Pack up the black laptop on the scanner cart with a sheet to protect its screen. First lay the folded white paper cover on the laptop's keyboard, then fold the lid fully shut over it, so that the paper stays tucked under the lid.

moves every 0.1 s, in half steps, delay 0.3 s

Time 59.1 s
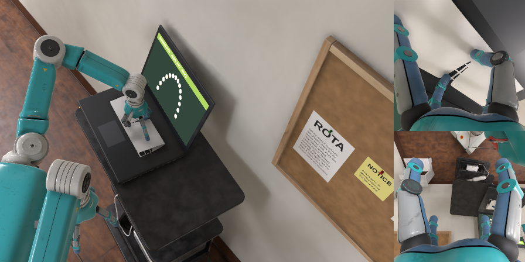C557 R454754350500600500511500599126t500427623i572500623m500572623r428500623e435735289 L471853486499600500412500453060t500537623i593500611m500463624r406500611e403774496

L505410484m500502500
L509406479m500501500
L511404473
L511406473
L510410475
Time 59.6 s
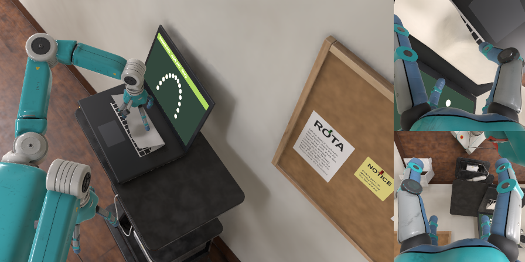C557 R453754350500600500511500599126t500427623i572500623m500572623r428500623e435735289 L472831484500600499412500453080t500547623i593500611m500453623r406500611e400772495

L507428482
L503462492
hold
hold
hold
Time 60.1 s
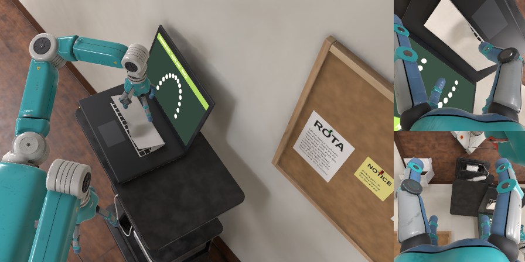C557 R454754350500600500511500599126t500427623i572500623m500572623r428500623e435735289 L475809478500600499412500453080t500547623i593500611m500453623r406500611e406771495

hold
hold
L497498500
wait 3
L512460514503500492500
L528426530508500486500
L533416539510500485500
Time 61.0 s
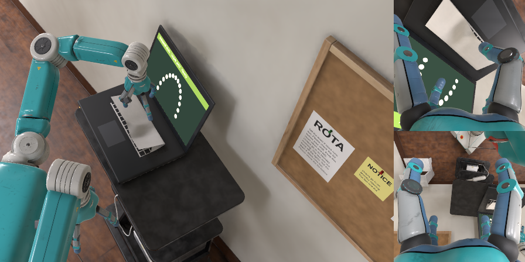C557 R454754350500600500511500599126t500427623i572500623m500572623r428500623e435735289 L475809479500600499412500453080t500547623i593500611m500453623r406500611e406771495

L536424544508500486500
L550440550507500488500
L566458552506500489500
L576476553e571496478
L580490551502498497500e579494471
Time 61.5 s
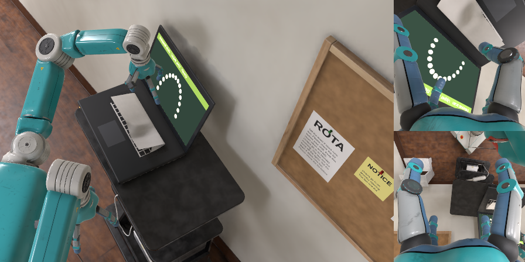C557 R453754350500600500511500599126t500427623i572500623m500572623r428500623e435735289 L483792488511599506413513453080t500547623i593500611m500453623r406500611e414771493

L581498549e583496464
L575510547
L549530534
L523548519
L505552509
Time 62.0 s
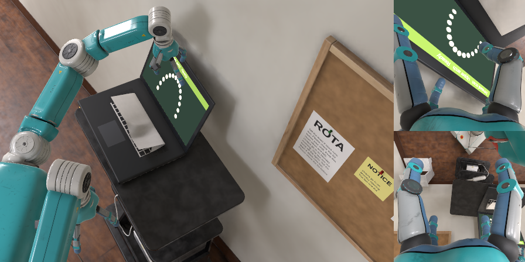C557 R454754350500600500511500599126t500427623i572500623m500572623r428500623e435735289 L504789502515599507414517453080t500547623i593500611m500453623r406500611e436770485

L496544502
L485526493
L476506486
L463484478499502502500
L450472473498502506500
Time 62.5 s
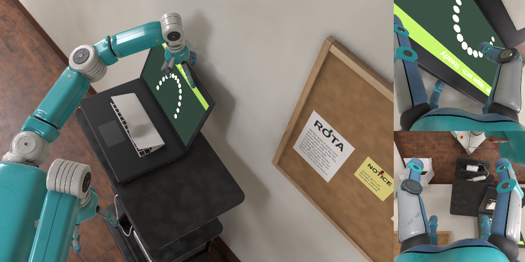C557 R454754350500600500511500599126t500427623i572500623m500572623r428500623e435735289 L509801506515598508414517453080t500547623i593500611m500453623r406500611e434774488

L435468466497500508500
L422468460495500506500m500504500
L410474456494500508500m500507500
L405484452495500509500m500509500
L405494452494500511500m500510500
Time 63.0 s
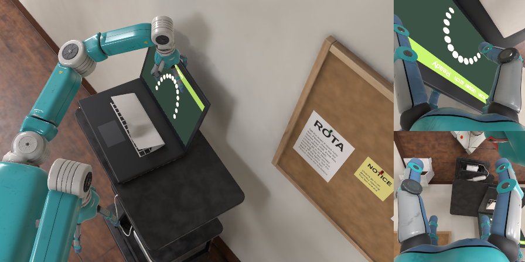C557 R454754350500600500511500599126t500427623i572500623m500572623r428500623e435735289 L497797499511599507413513453085t500547623i593500611m500448623r406500611e422772492

L406504451494500511500m500511500
L409516450494500511500m500512500
L413524451494498511500m500512500
L418532455493498509500m500511500e436502500
L424538457493500509500
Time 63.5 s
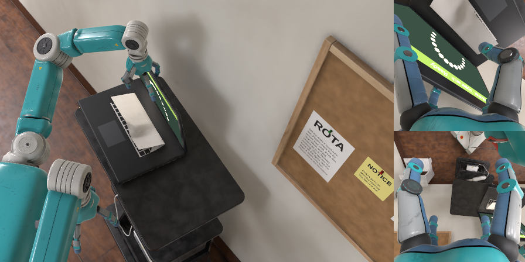C557 R454754350500600500511500599126t500427623i572500623m500572623r428500623e435735289 L472796486503600502412504453083t500547623i593500611m500450623r406500611e402770495

L427544460494502511500
L427550463493500512500
L432554464494500511500
L439558467494500511500m500504500
L449568474493500509500
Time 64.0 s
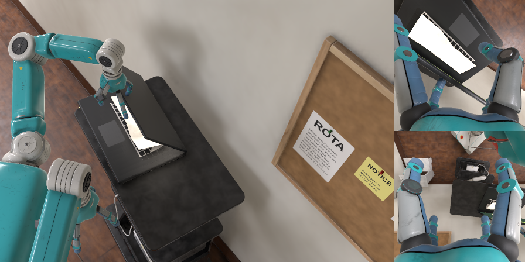C557 R454754350500600500511500599126t500427623i572500623m500572623r428500623e435735289 L451807474494600497412494452077t500547623i593500611m500456623r406500611e384771494

L458574479493500509500m500502500
L465576483495500509500m500501500r497500497e483502496
L470572486495500509500m500499500e493504499
L478564493497500508500m500498500
L484554495496500505500
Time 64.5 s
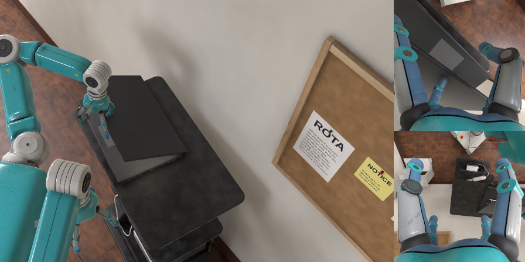C557 R453754350500600500511500599126t500427623i572500623m500572623r428500623e435735289 L437826466485599492413483453075t500547623i593500611m500458623r406500611e375771491

L490544497496500505500m500497500
L491536498i503500497m500497500
L496528499500500503500m500497500
L497518498499500502500m500497500
L498506499499500502500m500497500
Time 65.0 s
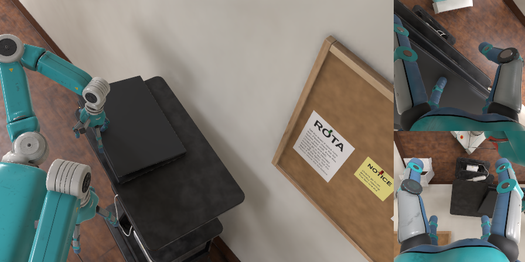C557 R453754350500600500511500599126t500427623i572500623m500572623r428500623e435735289 L432842464479597488415476454077t500547623i593500611m500457623r406500611e376770491

Lm500497500
Lm500497500
hold
L499498502
L496502502
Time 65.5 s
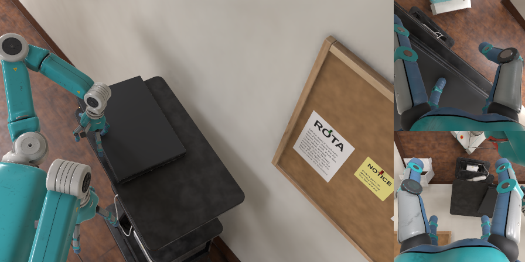C557 R453754350500600500511500599126t500427623i572500623m500572623r428500623e435735289 L431846463478597488415475454080t500547623i593500611m500453623r406500611e378770492

L495506503
L492506504
L495506503
L498504503
L499504502m500500501
L500504500
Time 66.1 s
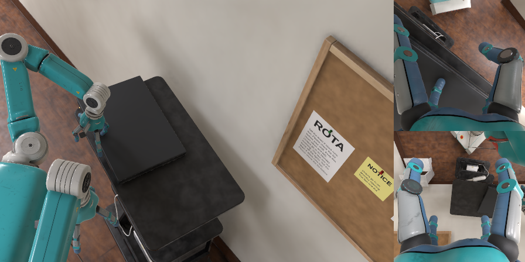C557 R453754350500600500511500599126t500427623i572500623m500572623r428500623e435735289 L430847464478597488415475454081t500547623i593500611m500452623r406500611e377770492

L500504500499498502500
L500506500
L500498500500500500500m500499500
L497496500
hold
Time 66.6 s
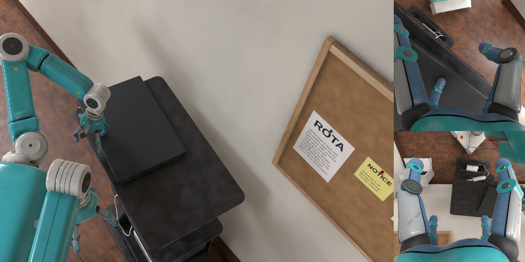C557 R453754350500600500511500599126t500427623i572500623m500572623r428500623e435735289 L431849464478597488415475453079t500547623i593500611m500454623r406500611e378770492

L498498499499500502500
hold
Lm500500501
L499496502
L500478513499500502500
L500456528
L503446548498494499500m500501499
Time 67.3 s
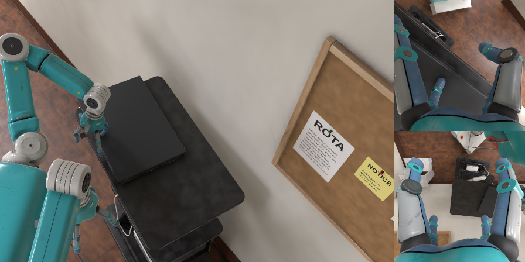C557 R454754350500600500511500599126t500427623i572500623m500572623r428500623e435735289 L430848465478597488415475453080t500547623i593500611m500453623r406500611e378770492

L506450563497486498500
L509470569497476495500
L512490568495470493500
L513500567493468492500e490508500
L513502567495468491500
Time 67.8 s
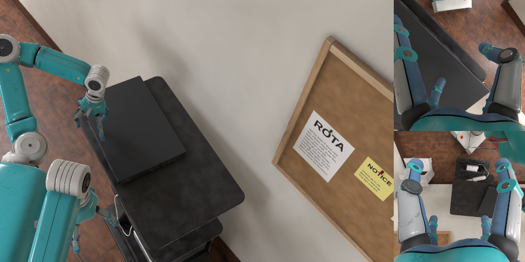C557 R453754350500600500511500599126t500427623i572500623m500572623r428500623e435735289 L432838478482597483420475445079t500547623i593500611m500454623r406500611e371769489

L512504568495468491500
L512502571495468493500
L515500568495468493500
R500498500 L516500567495468491500
L516502567495468491500
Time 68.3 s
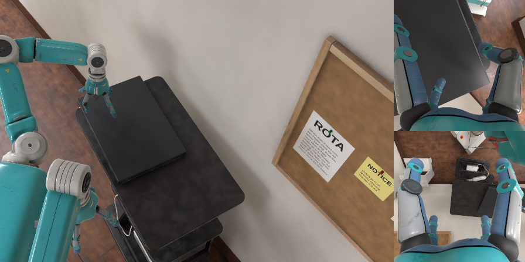C557 R453754350500600500511500599126t500427623i572500623m500572623r428500623e434735289 L436839496495596474438477425079t500547623i593500611m500454623r406500611e371770490

L515502568495466493500
L515502568495466493500e521514512
L516502564495470491500
L510500542498480493500
hold
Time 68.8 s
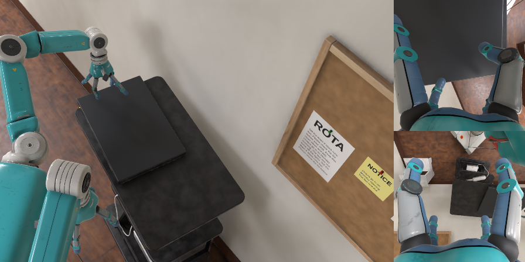C557 R453754350500600500511500599126t500427623i572500623m500572623r428500623e435735289 L441840515511594469463475411079t500547623i593500611m500454623r406500611e376772492

hold
hold
hold
Lt500503501i501500499m500496501r499500499
Lt500511502i494500505m500488502r507500505
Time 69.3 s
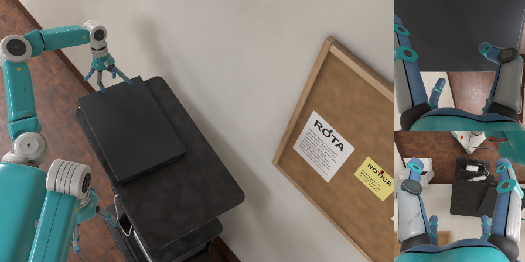C557 R453754350500600500511500599126t500427623i572500623m500572623r428500623e434735289 L442840520517594470470475408079t500547623i593500611m500454623r406500611e378773493

Lt500518501i485500509m500480501r515500509
Lt500520499i482500510m500478499r518500510
Li486500507r513500506
Lt500508498r506500501
Lt500505499r500500499
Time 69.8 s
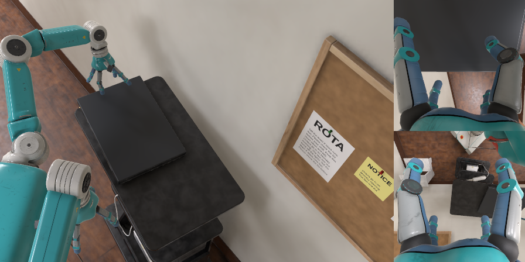C557 R453754350500600500511500599126t500427623i572500623m500572623r428500623e434735289 L442840520517594470470475408116t500564625i580500620m500435625r422500622e378773493

Lt500502500
L499498502m500499500
L499516502
L498534503
L497542500
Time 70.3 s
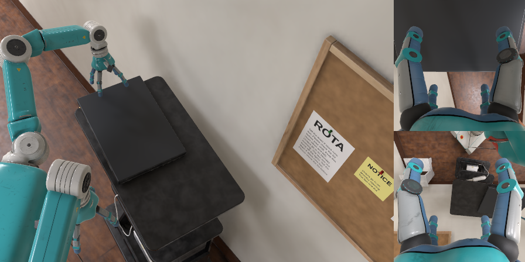C557 R453754350500600500511500599126t500427623i572500623m500572623r428500623e434735289 L442840520517594470470475408126t500573623i573500623m500428623r428500624e378773493

L498542499
L500534497
L500524497
L503512492
L507504488
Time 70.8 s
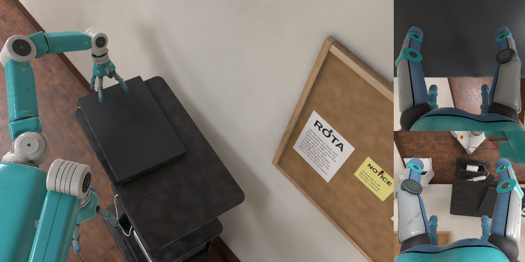C557 R454754350500600500511500599126t500427623i572500623m500572623r428500623e435735289 L442851520517594469470475408126t500573623i573500623m500427623r427500623e381775494

L511498483
L513496477
L515498468
L522498456
L532496441m500503501
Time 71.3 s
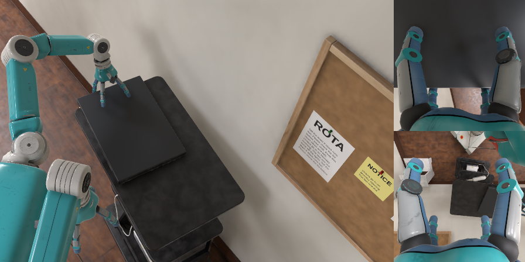C557 R454754350500600500511500599126t500427623i572500623m500572623r428500623e435735289 L444853517517594470470476408126t500573623i573500623m500426623r426500623e381774494

L535496433m500504501r504500501
L538494430500498500500r505500502e503504502
L538492430m500505502e506502502
L539492429r506500502
L537494427m500505502r506500502
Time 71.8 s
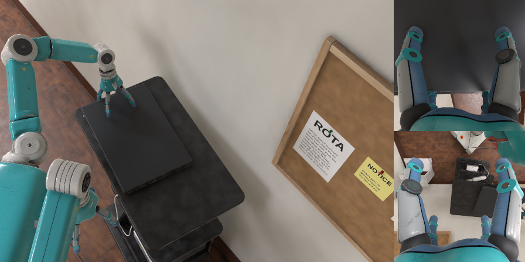C557 R454754350500600500511500599126t500427623i572500623m500572623r428500623e435735289 L452854503516594471471476407126t500573623i573500623m500425622r425500622e381774494

L542494428498500499500
L543494430498498499500r506500502
L542492431m500506503
L539490432r507500503
L537492435r507500503
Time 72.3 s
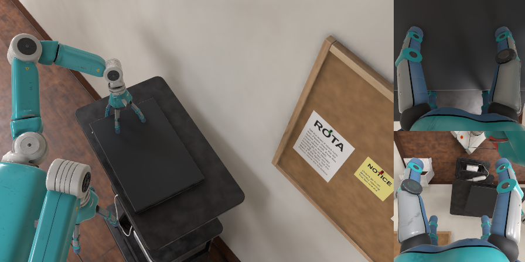C557 R453754350500600500511500599126t500427623i572500623m500572623r428500623e435735289 L462853486517594471472476407126t500573623i573500623m500426622r425500622e387773495

L536494439m500506502
L532496447
L528496456498498499500
L520496465
L516494474r507500503
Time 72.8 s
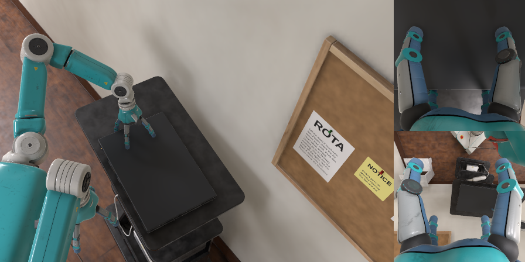C557 R453754350500600500511500599126t500427623i572500623m500572623r428500623e435735289 L471853470517594471472476407126t500573623i573500623m500427623r427500623e396774496

L510494485
hold
hold
L495482509
L488468521
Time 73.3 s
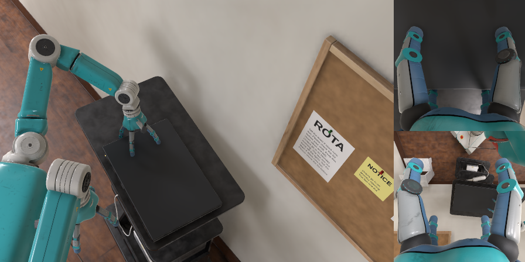C557 R453754350500600500511500599126t500427623i572500623m500572623r428500623e435735289 L474853465517594471473476407126t500573624i573500623m500428623r427500623e400774496

L483452525m500501500
L480438522m500497499r497500499
L476424517m500496499r495500498e457500496
L474412510r495500498e457504496
L475406508
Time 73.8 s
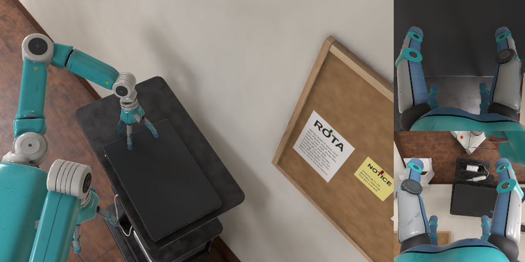C557 R454754350500600500511500599126t500427623i572500623m500572623r428500623e435735289 L471844470518594470473476407126t500573624i573500623m500431624r432500625e393773496

L477408510
L478416508
L482428506
L490456503
L497482500
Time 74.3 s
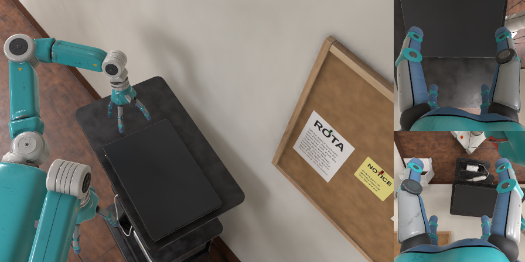C557 R453754350500600500511500599126t500427623i572500623m500572623r428500623e435735289 L465820472518594470473476407126t500573623i573500623m500427624r428500624e383773494

hold
hold
hold
hold
hold
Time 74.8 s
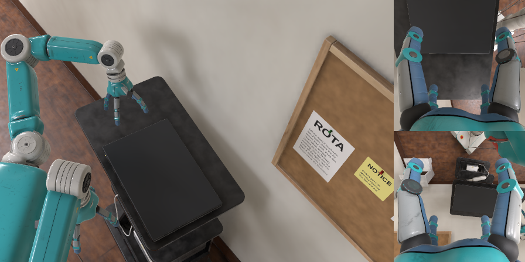C557 R454754350500600500511500599126t500427623i572500623m500572623r428500623e435735289 L464815473517594470473476407126t500573623i573500623m500427624r428500624e383773494

hold
hold
hold
hold
hold
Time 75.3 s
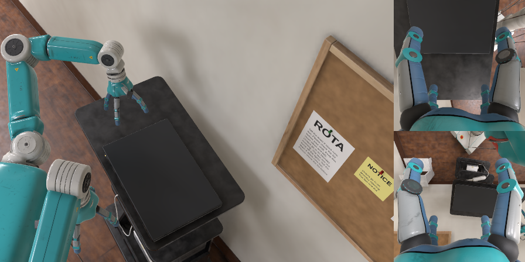C557 R454754350500600500511500599126t500427623i572500623m500572623r428500623e435735289 L464815473517594470473476407126t500573623i573500623m500427624r428500624e383773494

hold
hold
hold
hold
hold
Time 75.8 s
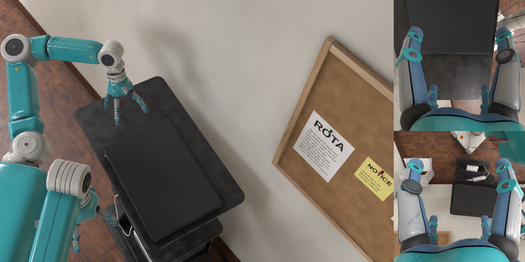C557 R454754350500600500511500599126t500427623i572500623m500572623r428500623e435735289 L464815473517594470473476407126t500573623i573500623m500427624r428500624e383773494

done
